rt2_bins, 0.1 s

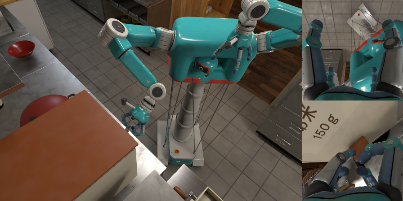R 524 -414 363, 56 -56 -61, -43 43 -79, 6, tips 0 0 123, 20 0 91, 0 20 91, -20 0 91. L 290 -4 582, 0 0 -100, 0 -100 0, 126, tips 0 73 123, 73 0 123, 0 -73 123, -73 0 123. Camera 925 -334 1112, -61 2 -79, -2 100 4

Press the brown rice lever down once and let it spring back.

0 129 126 123 132 131 128 242 128 128 128 128 128 128 128 128 128 128 128 128 128 128 128 128 128 128 0 128 128 128 128 128 128 128 128 128 128 128 128
